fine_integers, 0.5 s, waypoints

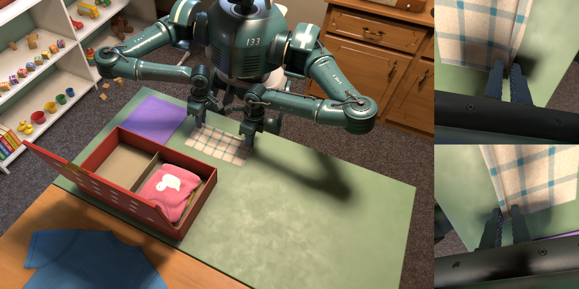R 272 -70 18, 9 -1 -100, 99 -9 9, 15. L 287 128 18, 9 0 -100, -99 9 -9, 12. Base. Camera 996 314 946, -56 -25 -79, -39 92 -1
27215,-6989,1811,22723,20699,952,1481,28683,12758,1816,-20705,22774,-923,1164,0,0,0

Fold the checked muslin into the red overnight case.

26168,-6917,1819,22951,20919,470,2683,27721,12800,1831,-20926,23012,-461,2666,-1,3,1
